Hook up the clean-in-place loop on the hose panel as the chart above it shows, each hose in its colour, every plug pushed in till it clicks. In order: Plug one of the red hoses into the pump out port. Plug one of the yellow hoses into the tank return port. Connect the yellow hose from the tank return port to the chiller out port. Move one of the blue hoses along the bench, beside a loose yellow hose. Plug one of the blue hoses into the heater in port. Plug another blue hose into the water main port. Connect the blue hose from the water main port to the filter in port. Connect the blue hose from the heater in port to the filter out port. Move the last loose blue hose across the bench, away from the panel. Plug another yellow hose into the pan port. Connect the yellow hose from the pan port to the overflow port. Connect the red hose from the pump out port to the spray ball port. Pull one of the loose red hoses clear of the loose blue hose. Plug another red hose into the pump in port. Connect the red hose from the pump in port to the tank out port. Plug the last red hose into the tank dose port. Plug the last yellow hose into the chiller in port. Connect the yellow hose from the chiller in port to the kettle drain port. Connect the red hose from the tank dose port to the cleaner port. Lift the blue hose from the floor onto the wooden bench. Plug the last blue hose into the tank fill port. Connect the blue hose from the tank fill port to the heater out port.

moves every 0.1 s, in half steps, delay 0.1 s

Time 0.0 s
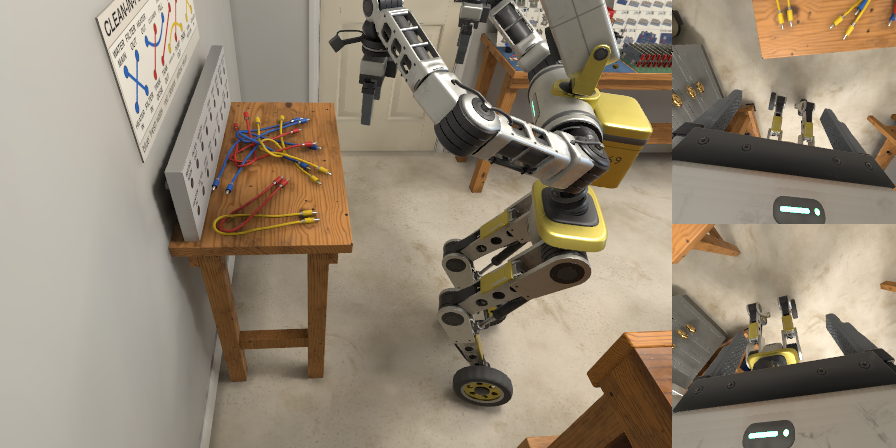C544 R587608529500600500525500597110e616586586 L524616463500600500524500597110e559591408

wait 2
R501502494497500500500
R501504489493502498500
R502506480489504496500
R504508471482506494500
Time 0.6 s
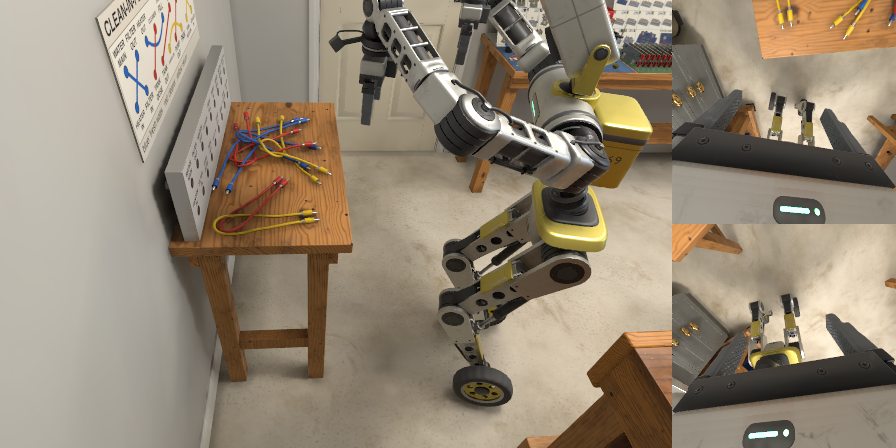C544 R587609527501600495526504596110e616587586 L524616463500600500524500597110e559591408

R506508464478508492500
R509508457474510490500
R509506448471512487500
R513502443466514484500
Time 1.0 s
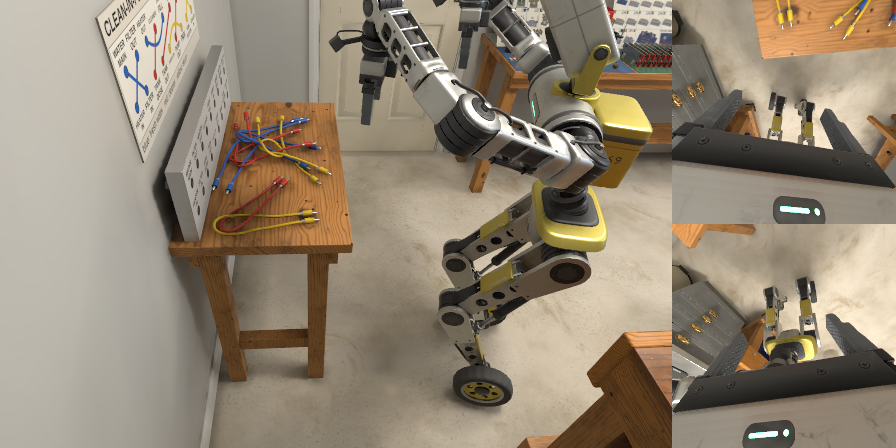C544 R589610518507597477534519592110e615590587 L524616463500600500524500597110e559591408

R515496436462516479500
R517488432458520475500
R517480429456522469500
R517470429454526463500
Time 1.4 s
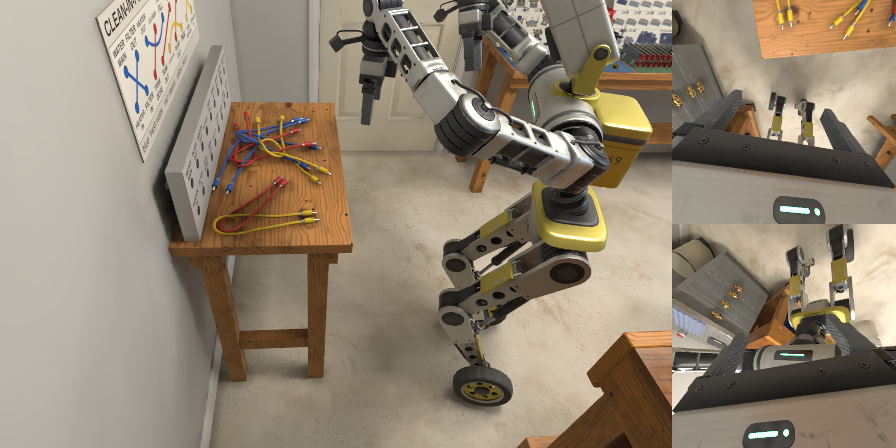C544 R592608503519583448552537577110e613596588 L524616463500600500524500597110e559591408

R515458430450528455500
R509446436450530448500
R501436442450532443500
R492426449450534435500
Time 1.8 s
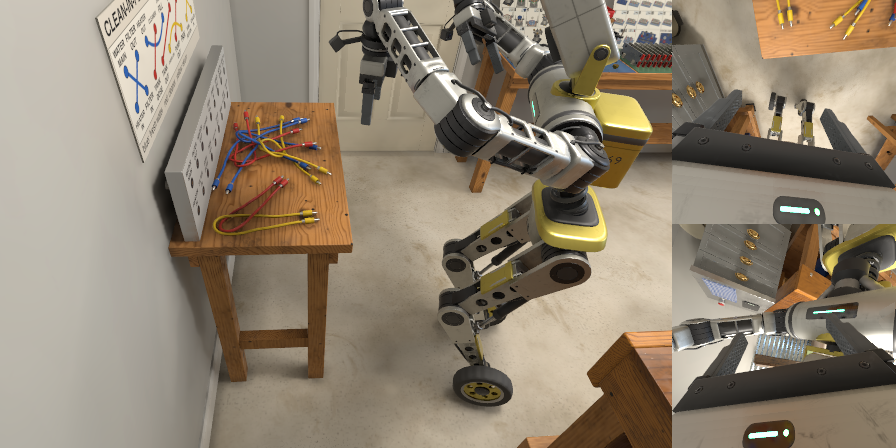C544 R594597489528549417580535548110e611603590 L524616463500600500524500597110e559591408

R478420461450534427500
R464418475451532421500
R449418488450532414500
R430424503451530408500
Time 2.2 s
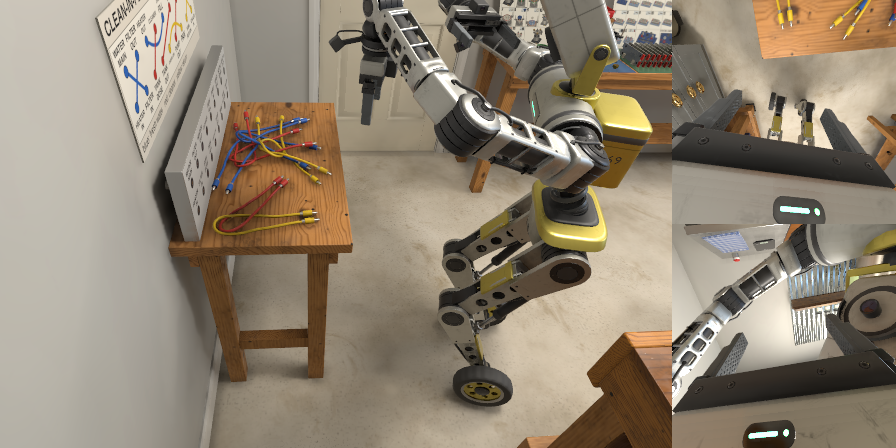C544 R587580483519500402598494519110e611611592 L524616463500600500524500597110e559591408

R413436520450528404500
R400454533450528398500
R388476543451526396500
R379502555451524393500
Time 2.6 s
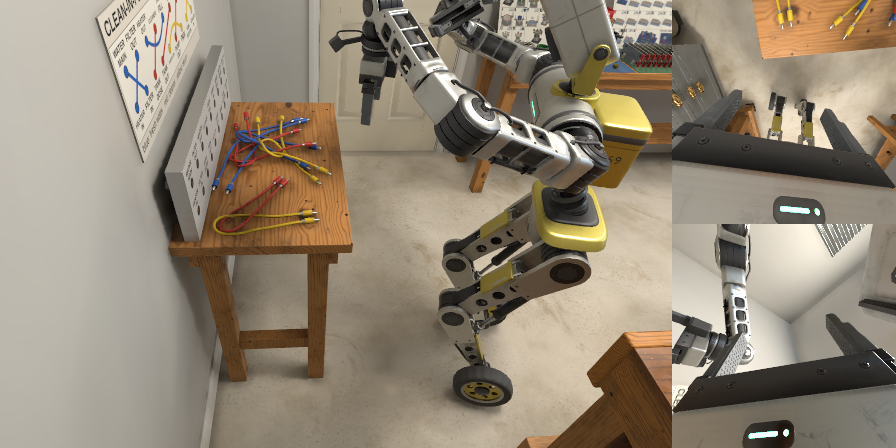C544 R566569489484462409572432515110e613620593 L524616463500600500524500597110e559591408

R377532562451522393500
R381562566451522393500
R391590566451522393500e514550501
R406612565454522393500e515540503
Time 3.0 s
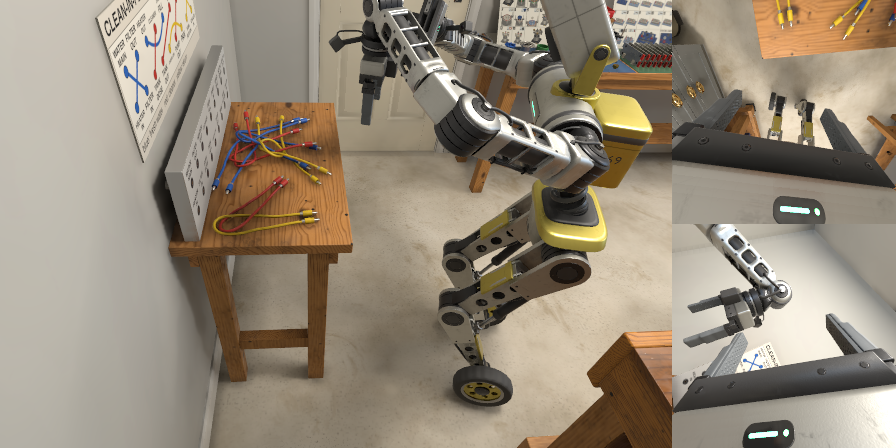C544 R541582503438464430508409540110e615631594 L524616463500600500524500597110e559591408

R424626562455524397500e514536501
R443638560460528404500
R462634557463532414500
R479628553467534421500
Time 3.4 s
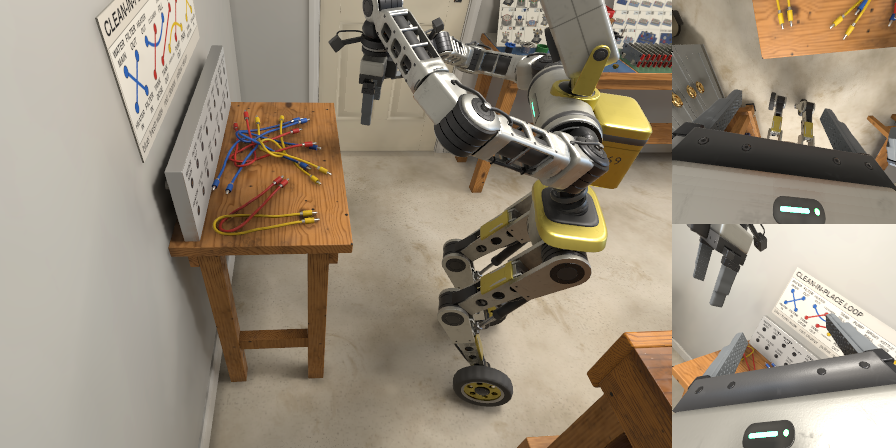C544 R528610516412500452462439569110e618639594 L524616463500600500524500597110e559591408

R492618550470536429500
R503610551472538435500e504526492
R515600553475540441500e502526490
R525594549478542445500e501522492
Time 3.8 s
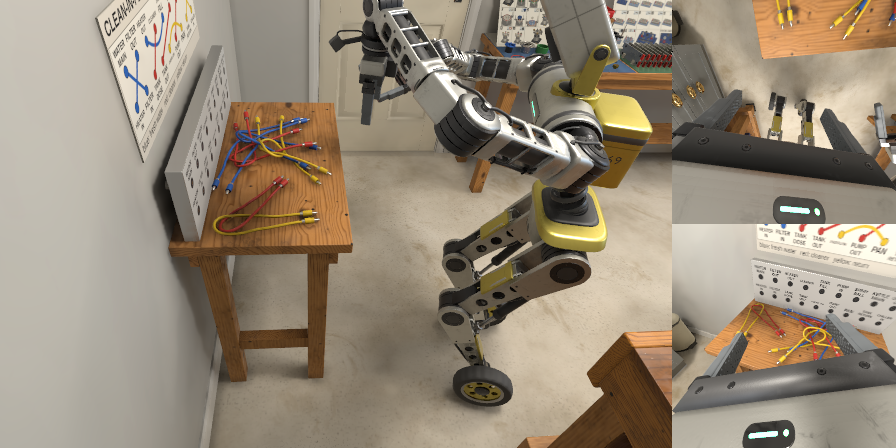C544 R529634527411537473463477590110e620644593 L524616463500600500524500597110e559591408

R531588547482542450500e501522492
R537580545485542453500e499516493
R543572543487540459500e502516493
R546564540490538462500e503518495
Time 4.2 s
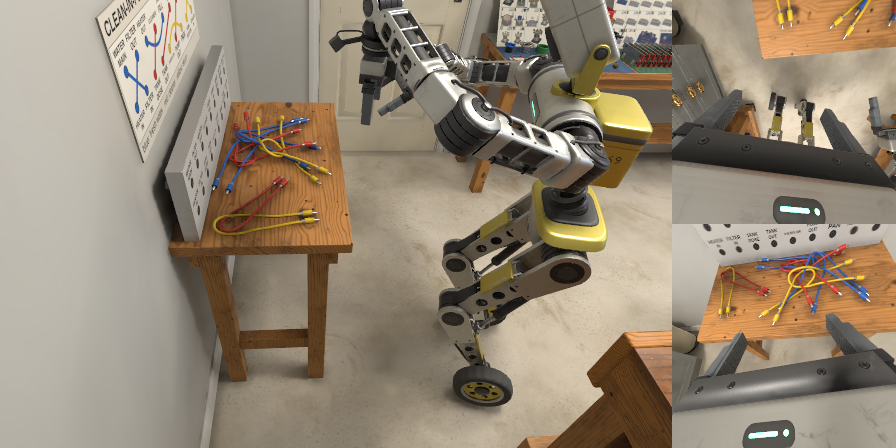C544 R537652537423563492489498599110e621648591 L524616463500600500524500597110e559591408

R546556537492536465500e502516493
R545548533495534468500e501512494
R544542528496532473500e502512496
R542534525497528477500e503512495
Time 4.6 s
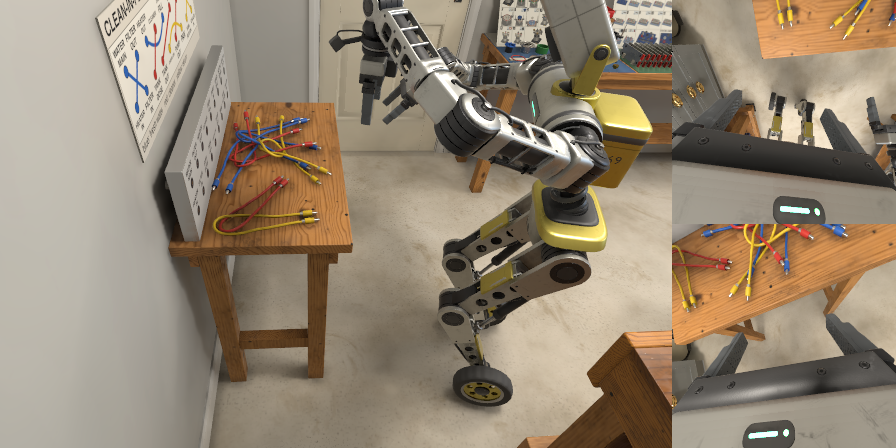C544 R547662544440579506515504599110e621651590 L524616463500600500524500597110e559591408

R537528524499524480500e502508496
R533522522500522484500e502508496
R528518516501518486500e500508497
R523512512501514489500e500506497
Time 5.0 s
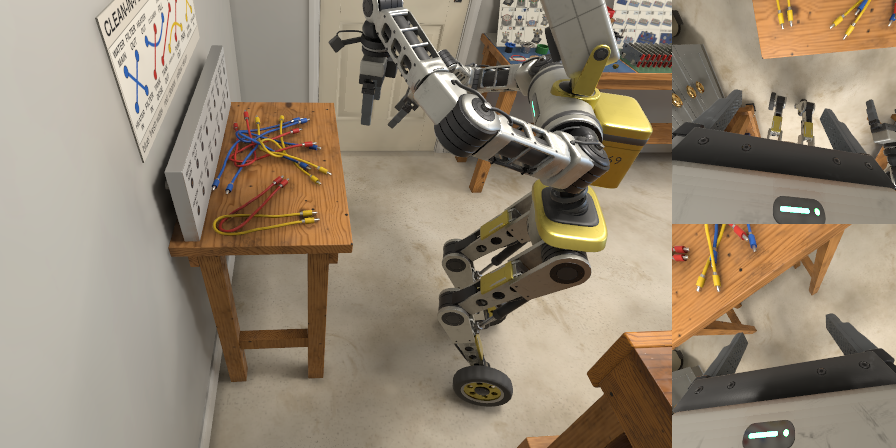C544 R554667549452586515531501595110e622653590 L524616463500600500524500597110e559591408

R515510509501510492500
R509506505499506496500
hold
hold
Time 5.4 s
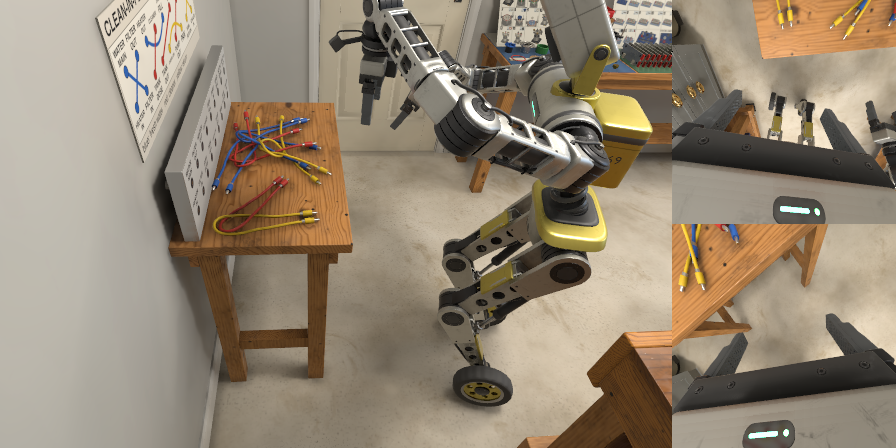C544 R557669550456588517536500593110e622654589 L524616463500600500524500597110e559591408

R500500500
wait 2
B505500497
B518500491
B534500484
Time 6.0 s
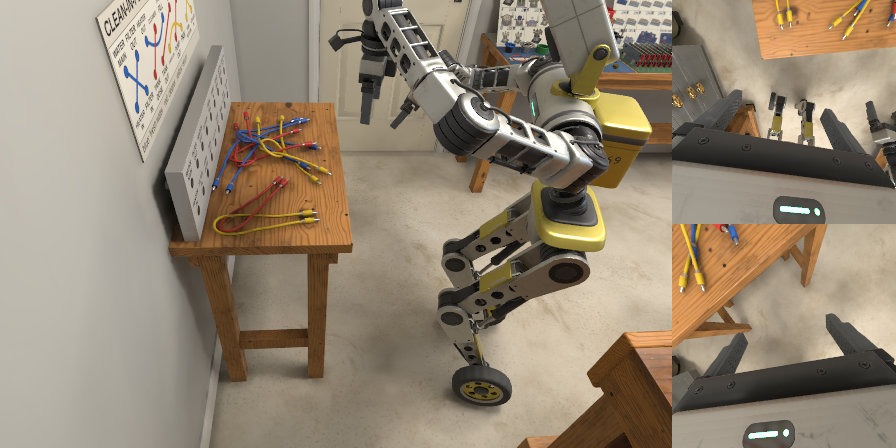C544 R555668552456588517537500593110e621654590 L522616465499600500526500597110e556591409

B547499477
B555498473
L500500503 B557498472
R501500502 B553499473
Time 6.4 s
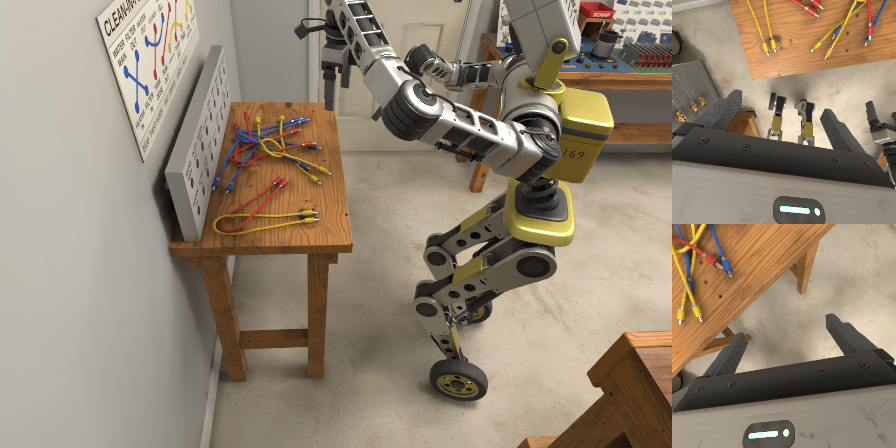C544 R540669565457588520544500590110e608654599 L500616482500600500533500594110e530591423

B545499477
B532500484
R502500499 L503498497 B517500492
B506500502
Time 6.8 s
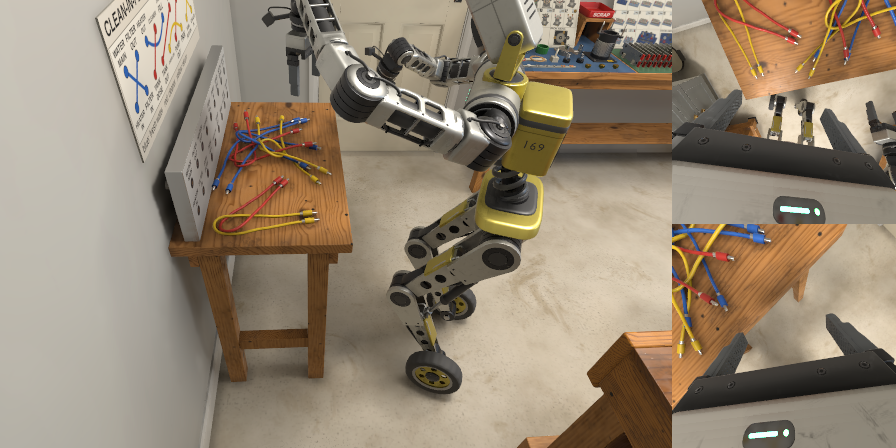C544 R530669575459588522549500587110e601654605 L486616494500600500538500593110e513591434

B506500515
B513500529
R494500499 B523501543
L496502498 B530501555
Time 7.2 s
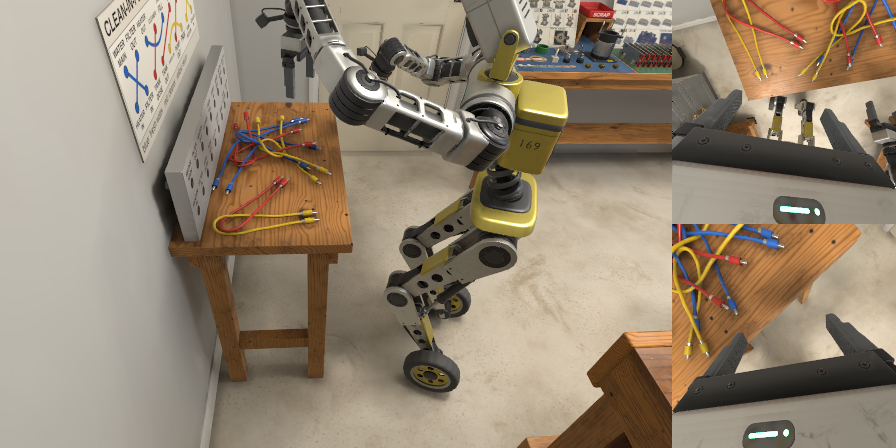C544 R519669570457588519541501591110e586654605 L481616485500600500530500595110e512591428

R497500497 L497502497 B534502564
B537502570
B539503573
B539503573
